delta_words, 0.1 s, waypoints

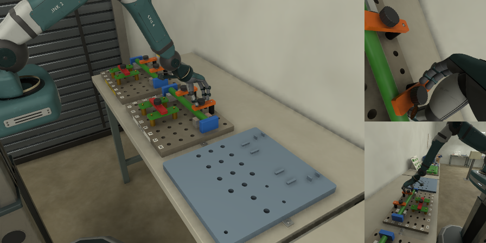R 43 575 1040, 22 96 -17, 63 -1 77, 46, tips 15 16 124, 24 77 126, 6 77 126. Base. Camera 1529, -3 54 84, 100 6 0

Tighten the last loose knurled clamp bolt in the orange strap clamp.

R left 2 away 2 tipnear 3 ccw 7 tipright 5 open 1t500500500i500501500m500500500 B500500500
